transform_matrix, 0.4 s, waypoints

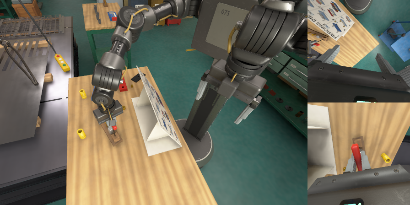R 660 -213 1018, 0 0 -100, 98 -20 0, 15. L 511 132 1317, 0 0 -100, 0 100 0, 110. Base. Camera 845 163 1635, -52 -40 -76, -67 74 6
right matrix: 0.198 0.980 0.004 0.660 0.980 -0.198 0.000 -0.213 0.001 0.004 -1.000 1.018; gripper: 0.015
left matrix: -1.000 -0.001 -0.004 0.511 -0.001 1.000 0.000 0.132 0.004 0.000 -1.000 1.317; gripper: 0.110
base: 0.000 0.000 0.000

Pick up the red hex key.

right matrix: 0.199 0.980 0.004 0.661 0.980 -0.199 0.002 -0.213 0.003 0.003 -1.000 1.048; gripper: 0.000
